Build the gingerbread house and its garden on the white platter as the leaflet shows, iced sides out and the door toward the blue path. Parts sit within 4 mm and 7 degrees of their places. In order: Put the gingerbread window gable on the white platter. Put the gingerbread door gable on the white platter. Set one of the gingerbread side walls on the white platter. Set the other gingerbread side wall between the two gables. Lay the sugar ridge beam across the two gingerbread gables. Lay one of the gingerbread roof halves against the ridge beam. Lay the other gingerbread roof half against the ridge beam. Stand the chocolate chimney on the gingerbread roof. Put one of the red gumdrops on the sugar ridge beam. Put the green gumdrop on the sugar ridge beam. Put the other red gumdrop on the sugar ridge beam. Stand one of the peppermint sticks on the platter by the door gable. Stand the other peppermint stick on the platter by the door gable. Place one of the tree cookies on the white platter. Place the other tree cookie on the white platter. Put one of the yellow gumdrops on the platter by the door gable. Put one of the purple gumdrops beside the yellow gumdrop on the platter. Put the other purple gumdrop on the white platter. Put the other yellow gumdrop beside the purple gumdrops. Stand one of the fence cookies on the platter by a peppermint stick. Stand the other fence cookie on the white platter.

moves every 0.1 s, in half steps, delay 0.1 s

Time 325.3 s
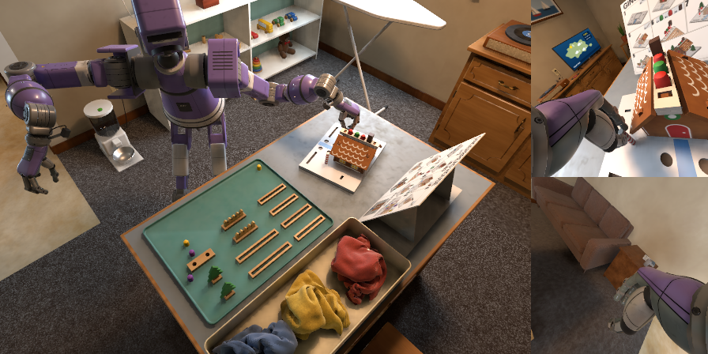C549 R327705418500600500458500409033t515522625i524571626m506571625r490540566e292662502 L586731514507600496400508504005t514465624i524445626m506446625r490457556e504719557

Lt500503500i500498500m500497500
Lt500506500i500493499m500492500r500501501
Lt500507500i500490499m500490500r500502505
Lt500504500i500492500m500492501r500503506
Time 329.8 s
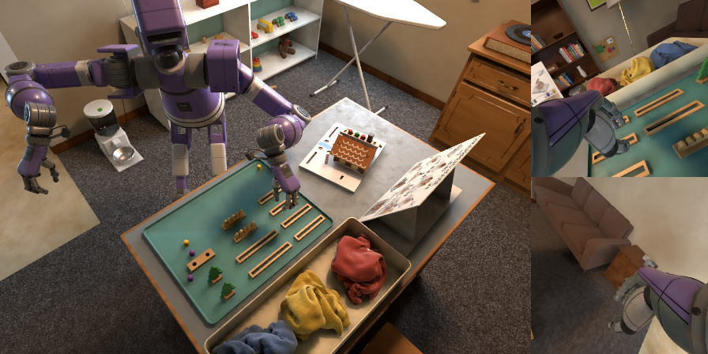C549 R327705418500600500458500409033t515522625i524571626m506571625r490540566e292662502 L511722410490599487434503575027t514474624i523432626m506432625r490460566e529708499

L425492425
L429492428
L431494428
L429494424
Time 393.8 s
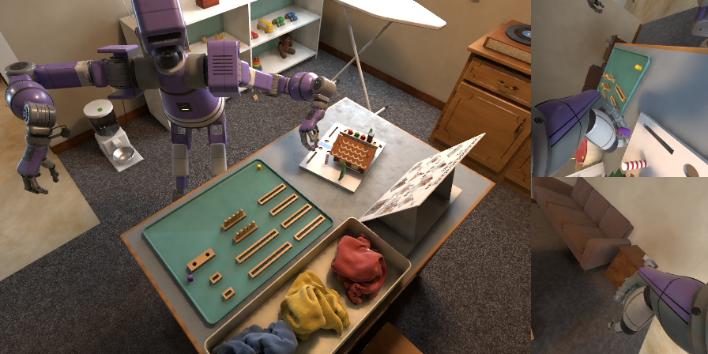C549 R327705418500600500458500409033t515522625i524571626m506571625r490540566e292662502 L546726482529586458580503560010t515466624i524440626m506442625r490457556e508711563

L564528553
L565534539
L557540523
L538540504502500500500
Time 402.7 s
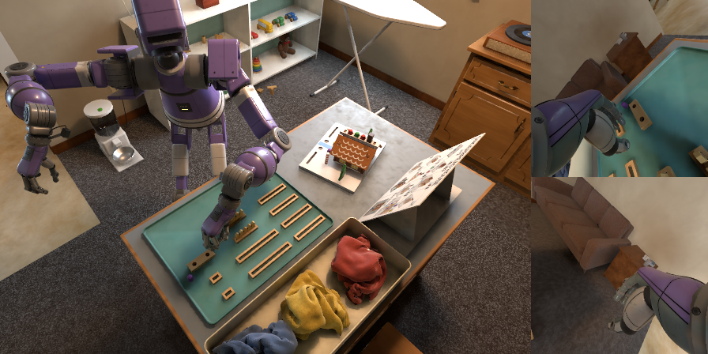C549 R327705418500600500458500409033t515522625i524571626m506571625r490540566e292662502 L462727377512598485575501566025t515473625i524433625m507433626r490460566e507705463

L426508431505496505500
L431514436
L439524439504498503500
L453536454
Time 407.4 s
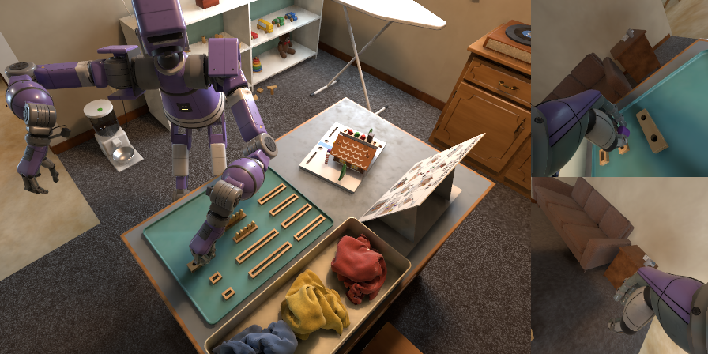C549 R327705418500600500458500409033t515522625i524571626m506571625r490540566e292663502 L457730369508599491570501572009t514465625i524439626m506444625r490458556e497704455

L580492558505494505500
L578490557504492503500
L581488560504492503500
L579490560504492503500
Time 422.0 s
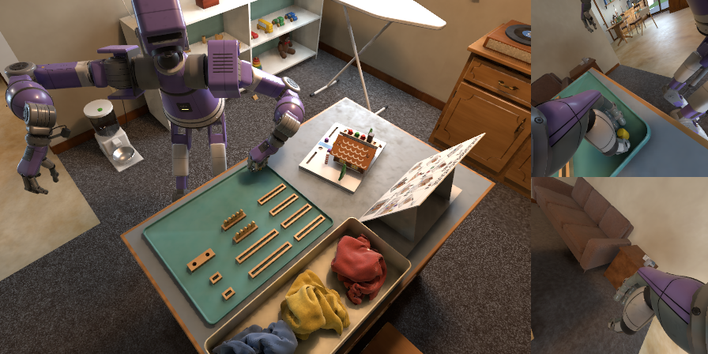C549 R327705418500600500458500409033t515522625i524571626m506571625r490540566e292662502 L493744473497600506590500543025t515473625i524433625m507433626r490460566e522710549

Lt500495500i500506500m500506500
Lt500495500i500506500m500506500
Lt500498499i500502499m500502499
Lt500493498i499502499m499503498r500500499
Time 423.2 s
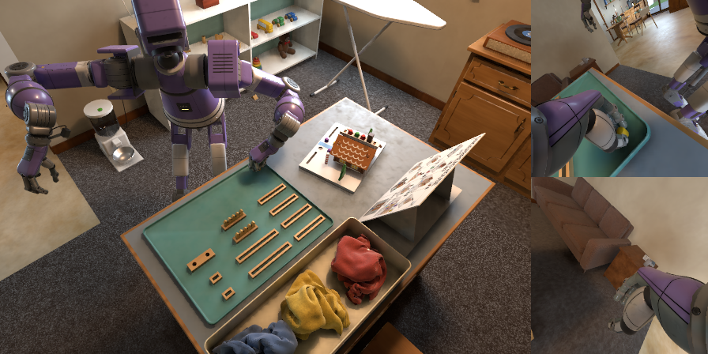C549 R327705418500600500458500409033t515522625i524571626m506571625r490540566e292662502 L493744473497600506590500543010t515465624i524440626m506442626r490460560e522710549

L504476503500498500500
L510462504500494500500
L525456510498488500500r500499498
L542456519496480499500
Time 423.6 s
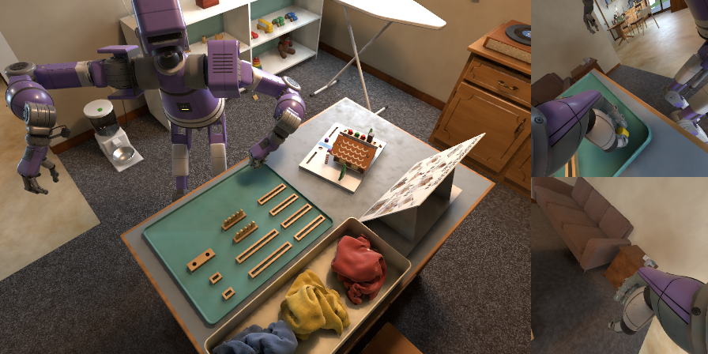C549 R327705418500600500458500409033t515522625i524571626m506571625r490540566e292662502 L494739473497600506590500544009t515466624i524441626m506442626r490459558e522709549

L553468525496474499500
L555484525496472499500
L553496525494472497500
L553498525494470497500
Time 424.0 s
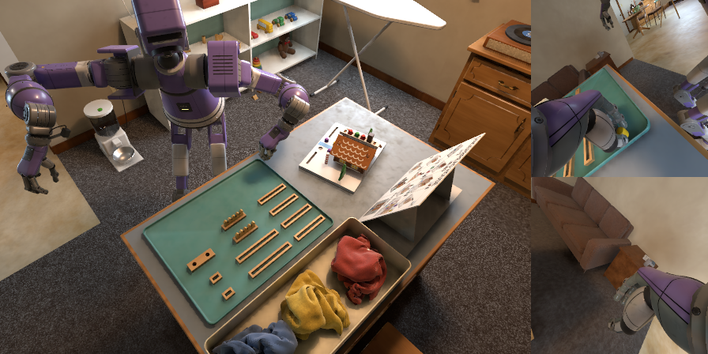C549 R327705418500600500458500409033t515522625i524571626m506571625r490540566e292662502 L504732478496600502581502559009t515466624i524441626m506442626r490458556e517709556

L553498525496470499500
L553498525496472499500
L555500525494470497500
L553502525494470497500
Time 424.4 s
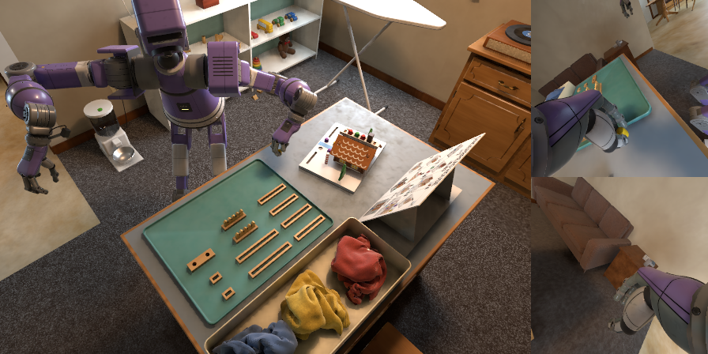C549 R327705418500600500458500409033t515522625i524571626m506571625r490540566e292662502 L515732483497600497566504575009t515465624i524441626m506442626r490458556e510710563

L554502527494470499500
L556502527494470499500
L560504528494470497500
L561504526496470497500
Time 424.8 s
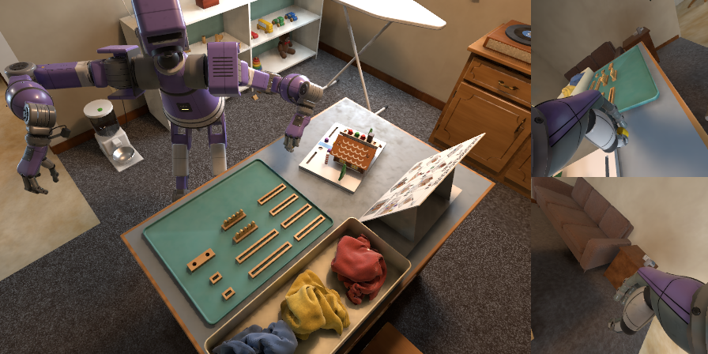C549 R327705418500600500458500409033t515522625i524571626m506571625r490540566e292662502 L527732488499600492547507588009t515465624i524441626m506442626r490458556e503711568

L568502527496470497500
L578502529494470499500
L580506529494472499500e501508494
L574510528496476497500
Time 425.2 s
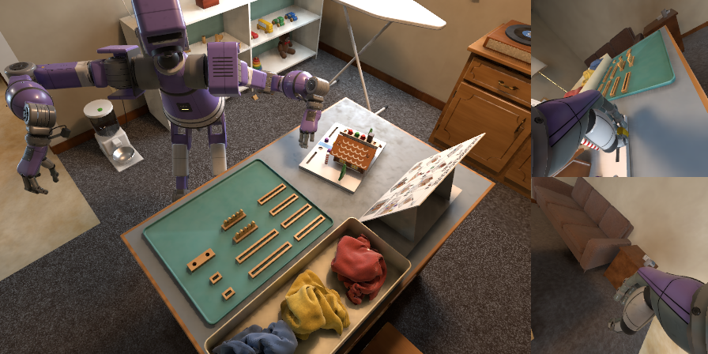C549 R327705418500600500458500409033t515522625i524571626m506571625r490540566e292662502 L542733494502599489527510596009t515465624i524441626m506442626r490458556e501712569

L561518524496482497500
L540526515498490498500
L525528508
L513520504t502490498i498506498r500499500
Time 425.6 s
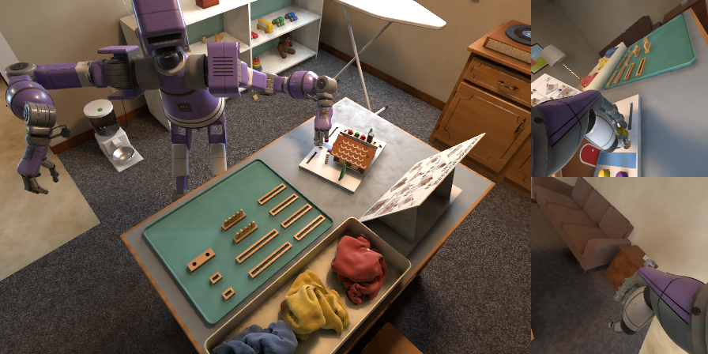C549 R327705418500600500458500409033t515522625i524571626m506571625r490540566e292663502 L555736499505599486514513598009t515465624i524441626m506442626r490458556e501713567

L506512503
hold
hold
hold
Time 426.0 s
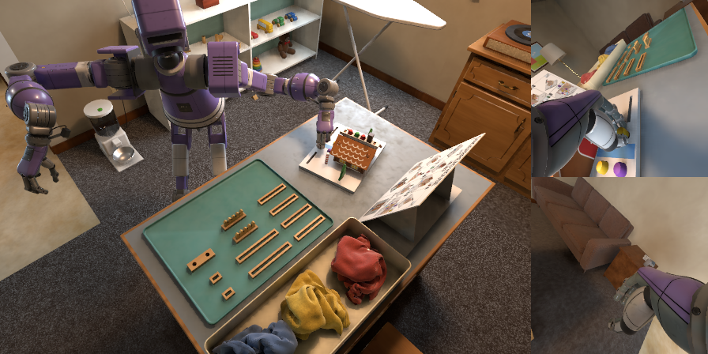C549 R327705418500600500458500409033t515522625i524571626m506571625r490540566e292663502 L557739500505599487514513598010t515466625i524441626m506442626r490457556e501714567

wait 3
L500502500
hold
L500502500
L500502500
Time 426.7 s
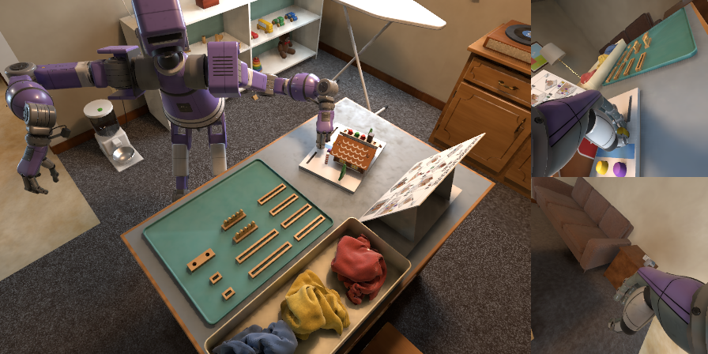C549 R327705418500600500458500409033t515522625i524571626m506571625r490540566e292663502 L557740500505599487514513598010t516466625i524441626m506442626r490457556e501714567

L500502502
L500502502502500500500t500490496m500504498
L500502500506500503500
L500502498507500507500
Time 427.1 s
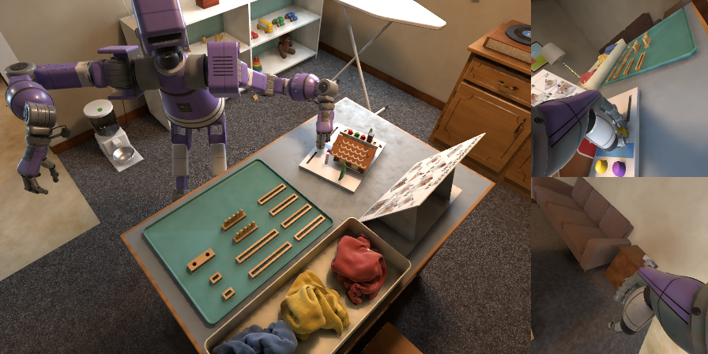C549 R327705418500600500458500409033t515522625i524571626m506571625r490540566e292663502 L557740500505599487514512598010t515466625i524441626m506442626r490457556e501714567

L503502496509500508500
L503502496509500508500
L503502496509500508500
L502502498507500507500
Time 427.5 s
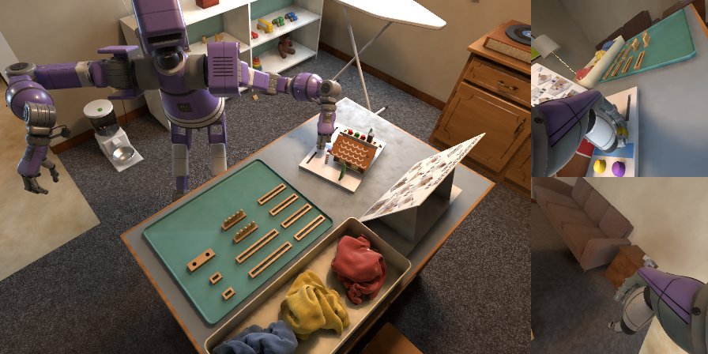C549 R327705418500600500458500409033t515522625i524571626m506571625r490540566e292663502 L557740500500600493513507599009t515466624i524441626m506442625r490457556e505712566

L502502498507500505500
hold
L500502500502500502500
hold
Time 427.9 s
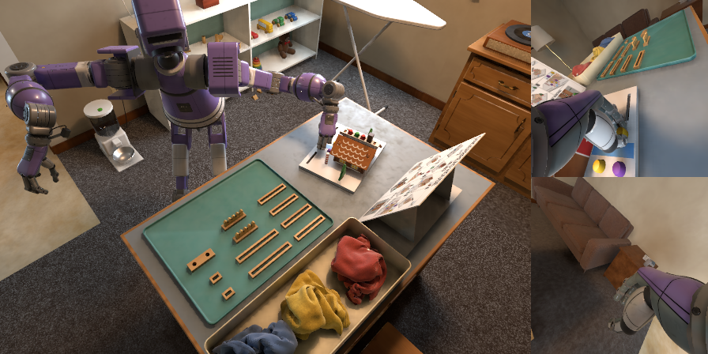C549 R327705418500600500458500409033t515522625i524571626m506571625r490540566e292663502 L557741500496600498513503599009t515466624i524441626m506441625r490457556e508710565

hold
hold
L500500500
L500500498498500498500
hold
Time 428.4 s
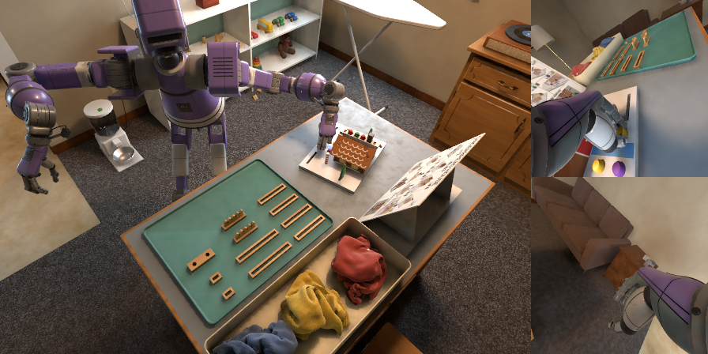C549 R327705418500600500458500409033t515522625i524571626m506571625r490540566e292663502 L557741500495600498513503599009t514465624i524441626m506441626r490457556e508710565

L500498500498500498500
L500500500498500498500
hold
L500502500498500500500t502490497i499507497
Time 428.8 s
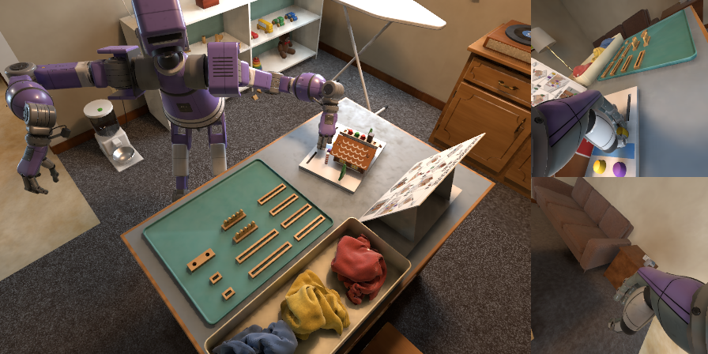C549 R327705418500600500458500409033t515522625i524571626m506571625r490540566e292663502 L557741499497600497513504599009t514465624i524441626m506441626r490457556e507710565

L500502502
L500504502
hold
hold
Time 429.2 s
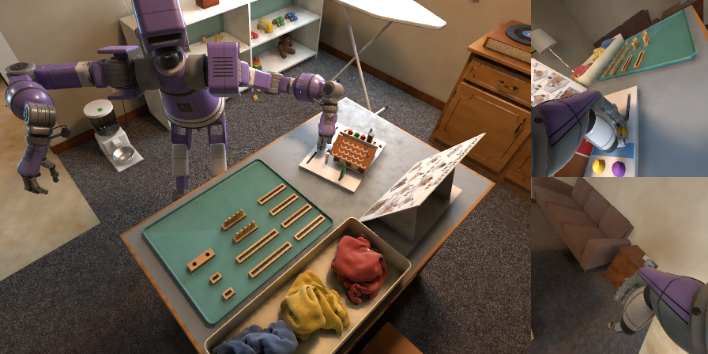C549 R327705418500600500458500409033t515522625i524571626m506571625r490540566e292663502 L557741499497600496513505599009t515466624i524441625m506441625r490457556e507711565

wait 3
L500502500
hold
Lt501493499i499505499m500503499
Lt500498500i500502500m500501500
Lt500501500i500499500m500499500
Lt500502500m500499500
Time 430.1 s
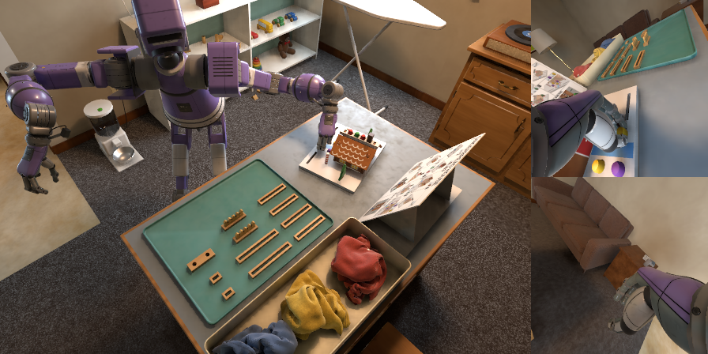C549 R327705418500600500458500409033t515522625i524571626m506571625r490540566e292663502 L557741499497600496513505599010t515466624i524441626m506441626r490457556e507711565

Li500498499m500498499
Lt500503500i500498500m500498500
Lt500507500i500494500m500493500r500501502
Lt500508500i499494500m500493500r500501505
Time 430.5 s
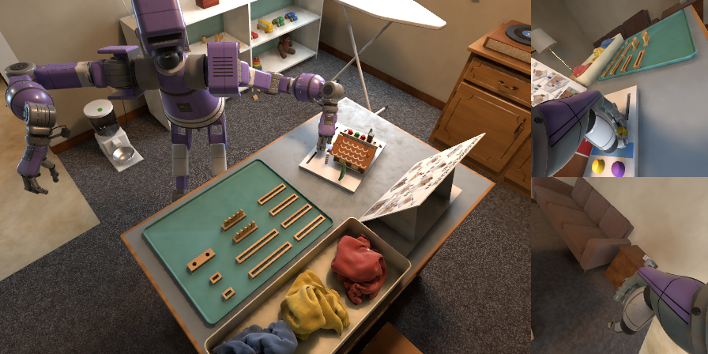C549 R327705418500600500458500409033t515522625i524571626m506571625r490540566e292663502 L557741499497600496513504599013t515467624i525438625m506439625r490457556e507711565

Lt500508500i499496500m500496500r500503506
Lt500507500r500502506
Lr500501505
Lt500504501
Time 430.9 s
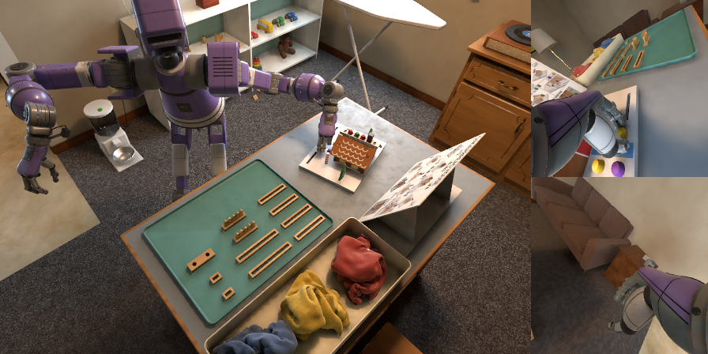C549 R327705418500600500458500409033t515522625i524571626m506571625r490540566e292663502 L557741499497600496513504599027t515474624i524433625m506433626r490460562e507711565

Lt500502501r500500502
hold
Lt500501501
L500500500t501500500
L500492502t500498500
L496480501t500499500m500499500
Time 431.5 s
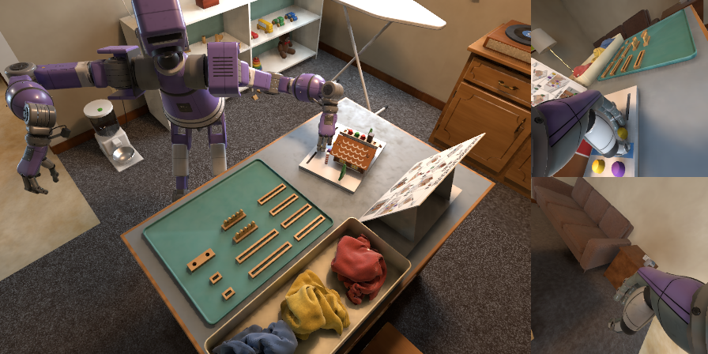C549 R327705418500600500458500409033t515522625i524571626m506571625r490540566e292663502 L557741499497600496513504599028t515476625i524433625m506433626r490460566e507711565

L490460496500496500500t500499500
L484446485500488502500
L479448464497480504500
L476460446497474506500
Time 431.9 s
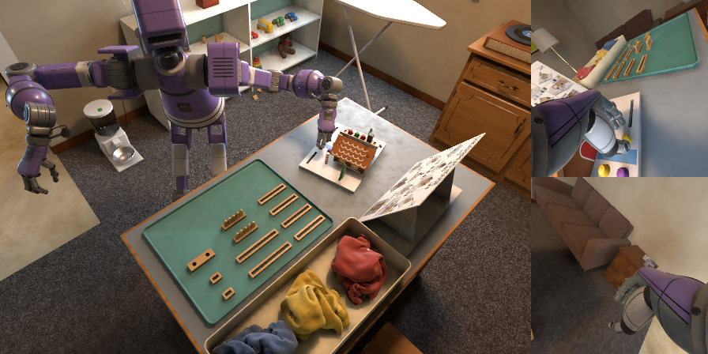C549 R327705418500600500458500409033t515522625i524571626m506571625r490540566e292663502 L555734498497600496510504599027t515475624i524433625m506432626r490460566e507709567

L472468433497470506500
L468472424497470506500
L465478413497472506500
L464488407497474504500e527512460
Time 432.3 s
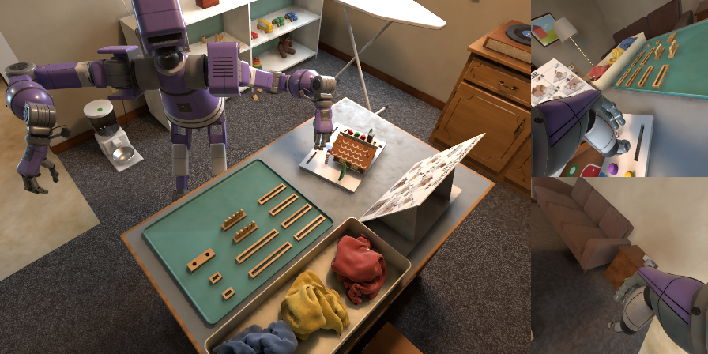C549 R327705418500600500458500409033t515522625i524571626m506571625r490540566e292663502 L549726485495600493489506599027t515475624i524433625m506432626r490460566e510709564

L465494403497476504500
L465498405497480504500
L463500405495482503500
L462504407495482503500
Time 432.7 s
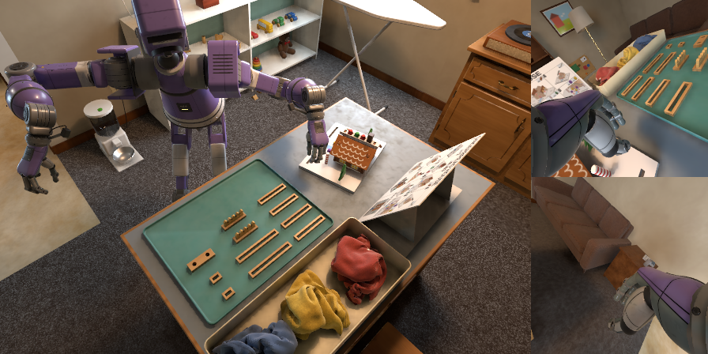C549 R327705418500600500458500409033t515522625i524571626m506571625r490540566e292662502 L542724464493599491471506596027t515475624i524433625m506432626r490460566e517711554

L458504410497480504500
L451504413497480504500
L442502418498482502500
L432502420498482502500
